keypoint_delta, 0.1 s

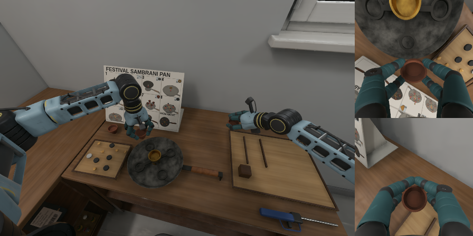R 254 459 450, -36 64 68, 88 0 48, 0, tips 19 -4 130, 19 7 130, -19 30 131, -19 -29 131. L -154 461 375, -1 100 1, -88 0 -47, 29, tips 19 23 130, 19 -23 131, -19 -23 131, -19 22 131. Base. Head 12 45. Camera 582, 0 71 71, 100 0 0

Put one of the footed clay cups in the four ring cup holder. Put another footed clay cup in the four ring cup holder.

R482496489472499477468499484t500509495i500485492m500485497r500516496 L521500479515499505490499491t500490497i501517495m501516495r501485495 B500500500
